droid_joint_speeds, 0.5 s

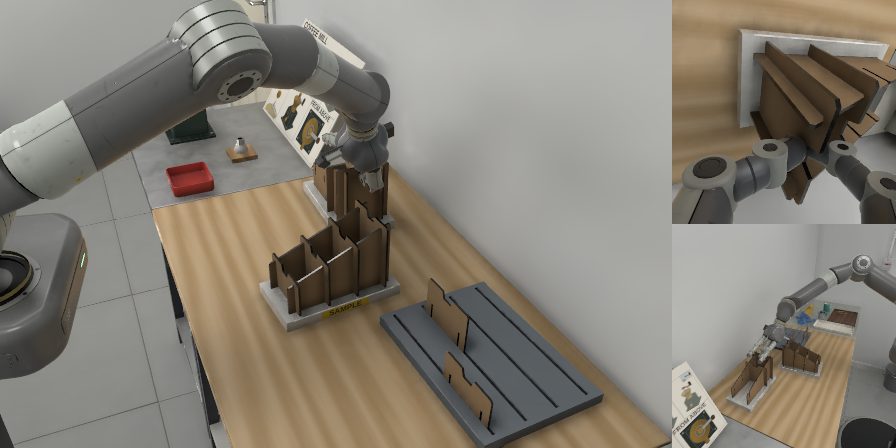R joints -2 59 43 80 -36 37 -73, 673 434 136, 14 46 -87, -29 86 41, 0, tips 0 6 168, 30 126 155, 0 26 177, -30 126 156. Torso joints 855. Camera 415 -767 825, 13 83 -55, 99 -16 -1

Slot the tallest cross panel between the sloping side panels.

[0.00, 0.00, 0.00, 0.00, 0.00, 0.00, 0.00, 0.90, 0.000, -0.023, 0.012, 0.000, 0.000, 0.000, 0.000, 0.050, 0.011, 0.000, 0.000, 0.000, 0.000]
